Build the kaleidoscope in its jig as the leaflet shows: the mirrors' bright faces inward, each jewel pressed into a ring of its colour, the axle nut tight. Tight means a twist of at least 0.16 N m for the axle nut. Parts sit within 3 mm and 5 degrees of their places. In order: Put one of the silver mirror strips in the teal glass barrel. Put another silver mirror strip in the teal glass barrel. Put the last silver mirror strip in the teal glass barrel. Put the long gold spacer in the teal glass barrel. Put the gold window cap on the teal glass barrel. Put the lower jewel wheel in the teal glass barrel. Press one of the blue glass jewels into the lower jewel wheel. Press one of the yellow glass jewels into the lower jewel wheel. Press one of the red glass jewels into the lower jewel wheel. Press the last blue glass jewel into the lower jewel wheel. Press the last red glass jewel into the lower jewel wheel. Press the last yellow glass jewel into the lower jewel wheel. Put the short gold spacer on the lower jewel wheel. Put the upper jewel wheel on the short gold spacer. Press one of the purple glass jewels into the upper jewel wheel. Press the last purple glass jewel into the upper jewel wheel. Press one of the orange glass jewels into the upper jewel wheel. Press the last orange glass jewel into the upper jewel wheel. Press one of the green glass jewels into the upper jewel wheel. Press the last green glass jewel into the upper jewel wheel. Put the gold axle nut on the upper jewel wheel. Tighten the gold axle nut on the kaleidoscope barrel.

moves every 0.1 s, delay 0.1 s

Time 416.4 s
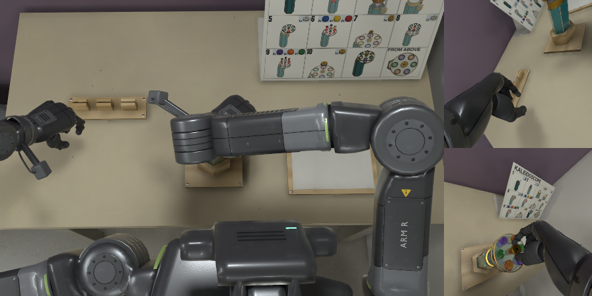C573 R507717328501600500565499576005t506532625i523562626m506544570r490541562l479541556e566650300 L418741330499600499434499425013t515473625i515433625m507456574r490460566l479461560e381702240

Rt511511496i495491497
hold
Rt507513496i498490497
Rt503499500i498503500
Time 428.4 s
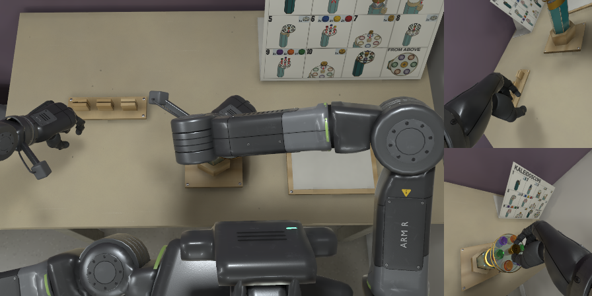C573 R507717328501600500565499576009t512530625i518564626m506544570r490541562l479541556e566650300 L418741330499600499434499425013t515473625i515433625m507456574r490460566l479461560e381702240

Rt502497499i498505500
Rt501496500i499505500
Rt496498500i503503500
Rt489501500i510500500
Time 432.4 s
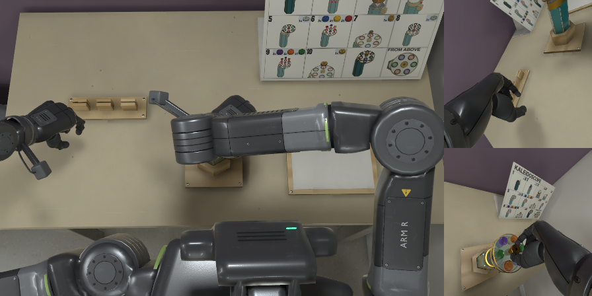C573 R507717328501600500565499576009t515530625i515564626m506544570r490541562l479541556e566650300 L418741330499600499434499425013t515473625i515433625m507456574r490460566l479461560e381702240

hold
Rt494498500i505503500
Rt488502500i511498500
Rt484506500i515494500
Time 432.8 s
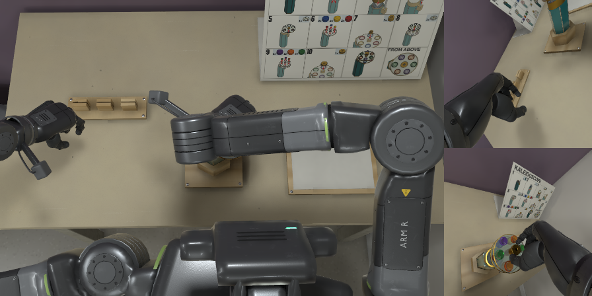C573 R507717328501600500565499576015t515526624i516569626m506544570r490541562l479541556e566650300 L418741330499600499434499425013t515473625i515433625m507456574r490460566l479461560e381702240

Rt488508500i512492500
R501500500t496509500i504492499
Rt505511499i497490498
Rt509512499i493488497
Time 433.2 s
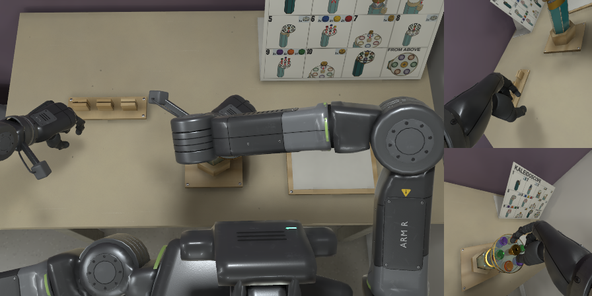C573 R507717328501600500565499576005t499533625i531561626m506544570r490541562l479541556e566650300 L418741330499600499434499425013t515473625i515433625m507456574r490460566l479461560e381702240

Rt510507500i495492498
Rt510506500
Rt511506499i496494498
Rt511507498i495494497
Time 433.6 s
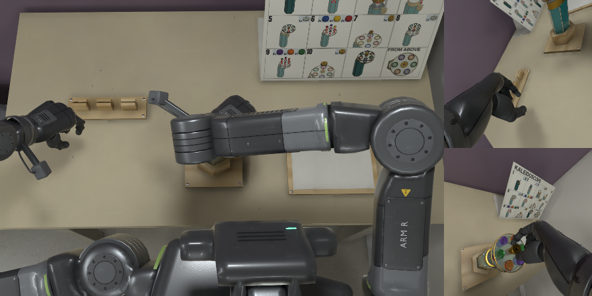C573 R507718328501600500565499576001t502535625i527558625m506544570r490541562l479541556e566650300 L418741330499600499434499425013t515473625i515433625m507456574r490460566l479461560e381702240

Rt512508497i494494497
Rt511509497i493493497
Rt512510497i494492497
Rt511511497i495491497
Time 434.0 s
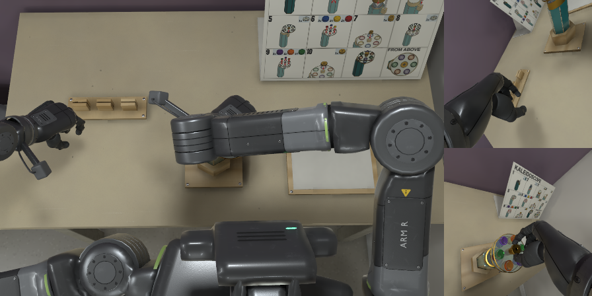C573 R507718328501600500565499576006t507531625i522562626m506544570r490541562l479541556e566650300 L418741330499600499434499425013t515473625i515433625m507456574r490460566l479461560e381702240

Ri497491497
Rt504500499i497502500
Rt502497499i498505500
Rt502496499i499506500
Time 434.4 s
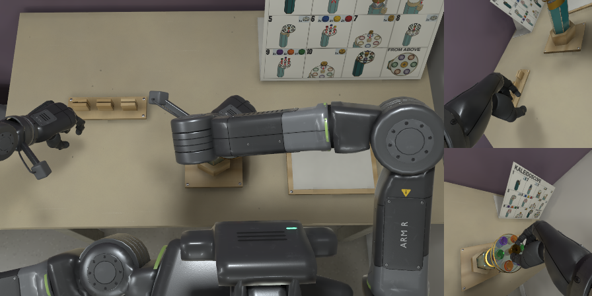C573 R507718328501600500565499576011t515529625i515565626m506544570r490541562l479541556e566650300 L418741330499600499434499425013t515473625i515433625m507456574r490460566l479461560e381702240

Rt498498500i503504500
Rt491500500i509500500
Rt485505500i514495500
Rt485508500i514493500
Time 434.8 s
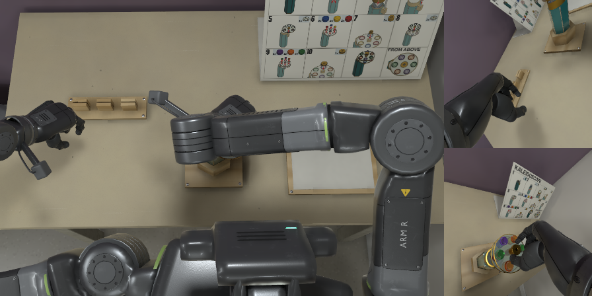C573 R507718328501600500565499576016t513526624i518569626m506544570r490541562l479541556e566650300 L418741330499600499434499425013t515473625i515433625m507456574r490460566l479461560e381702240

Rt492509500i507492500
Rt501510500i499491499
Rt508512499i494488497
Rt510511499i494489497
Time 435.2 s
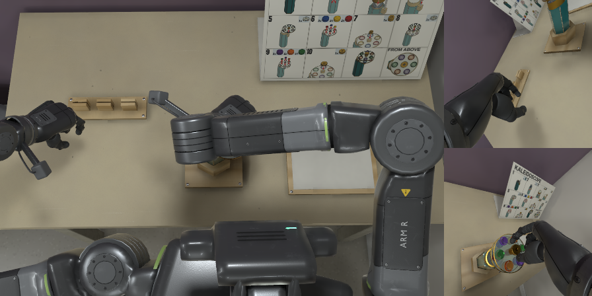C573 R507718328501600500565499576000t500536625i529559625m506544570r490541562l479541556e566650300 L418741330499600499434499425013t515473625i515433625m507456574r490460566l479461560e381702240

Rt510506500i495493498
Rt510505499
Rt511506499i495494497
Rt511507498i494494497
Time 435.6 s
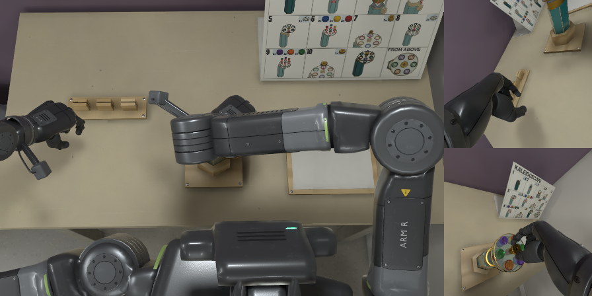C573 R507718328501600500565499576001t502535625i527559626m506544570r490541562l479541556e566650300 L418741330499600499434499425013t515473625i515433625m507456574r490460566l479461560e381702240

Rt512508497i494494496
Rt512509497i494493497
Rt511510496i494491497
Rt510512496
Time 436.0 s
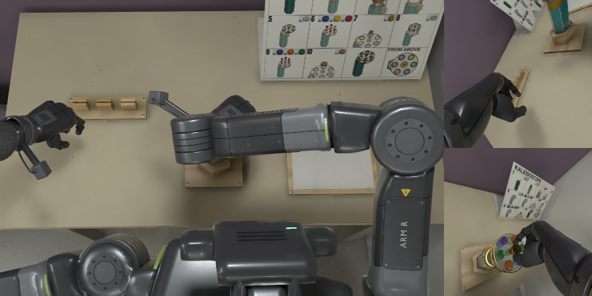C573 R507718328501600500565499576008t510531625i520563625m506544570r490541562l479541556e566650300 L418741330499600499434499425013t515473625i515433625m507456574r490460566l479461560e381702240

Ri498490497
Rt503498500i499503500
Rt501495500i499506500
Rt498496500i500505500
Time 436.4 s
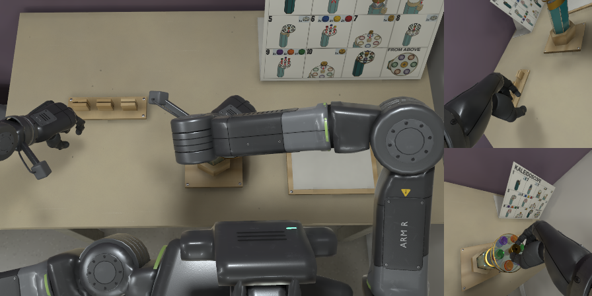C573 R507718328501600500565499576009t516530625i515565626m506544570r490541562l479541556e566650300 L418741330499600499434499425013t515473625i515433625m507456574r490460566l479461560e381702240

Rt493498500i506502500
Rt486503500i512497500
Rt484507500i515493500
Rt489509500i510492500
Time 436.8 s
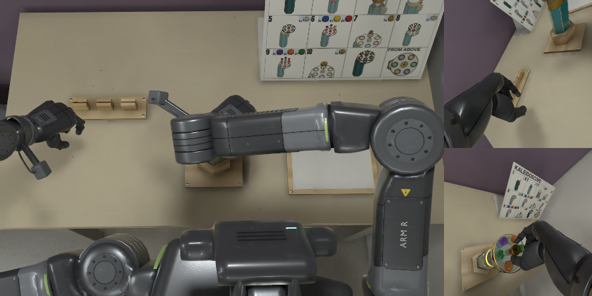C573 R507718328501600500565499576015t509526625i521568626m506544570r490541562l479541556e566650300 L418741330499600499434499425013t515473625i515433625m507456574r490460566l479461560e381702240

Rt498510499i503492499
Rt506511499i496490498
Rt510512499i494489497
Rt510506500i495492498
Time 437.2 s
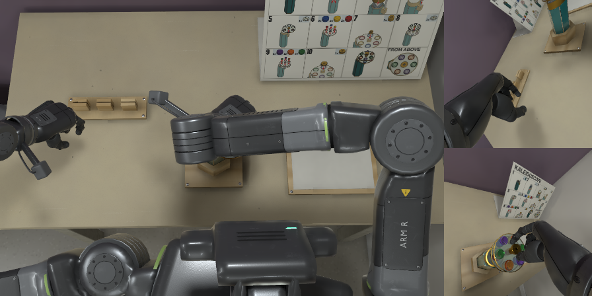C573 R507718328501600500565499576000t500537624i529559625m506544570r490541562l479541556e566650300 L418741330499600499434499425013t515473625i515433625m507456574r490460566l479461560e381702240

Rt510506500i495493498
Rt511506499i495494497
Rt511507498i494493497
Rt512508497i494493497
